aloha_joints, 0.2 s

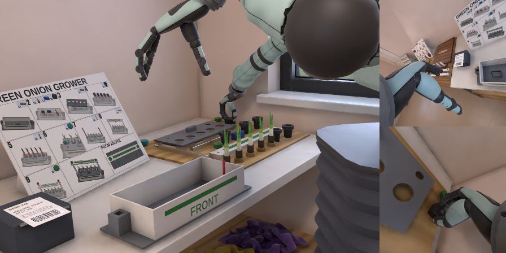R joints 17 83 -65 44 97 -22 36, 260 -820 28, -15 -11 -98, 60 -80 0, 23, tips 12 21 105, 20 56 105, 5 57 105. L joints 71 48 -43 119 103 -131 119, 457 114 335, 0 0 -100, -100 0 0, 81, tips 13 10 103, 18 -89 104, 3 -90 105. Torso joints 357. Base. Camera 454 818 421, -2 -97 -25, -100 3 -5
[1.247, 0.838, -0.752, 2.078, 1.805, -2.285, 2.069, 1.00, 0.013, 0.010, 0.103, 0.018, -0.089, 0.104, 0.003, -0.090, 0.105, 0.303, 1.448, -1.131, 0.762, 1.690, -0.388, 0.623, 0.28, 0.012, 0.021, 0.105, 0.020, 0.056, 0.105, 0.005, 0.057, 0.105, 0.357, 0.000, 0.000, 0.000]

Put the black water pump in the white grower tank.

[1.245, 0.838, -0.751, 2.078, 1.803, -2.284, 2.068, 1.00, 0.013, 0.010, 0.103, 0.018, -0.089, 0.104, 0.003, -0.090, 0.105, 0.330, 1.490, -1.185, 0.801, 1.730, -0.392, 0.636, 0.10, 0.014, 0.038, 0.100, 0.019, 0.046, 0.103, 0.005, 0.048, 0.102, 0.358, 0.000, 0.000, 0.000]
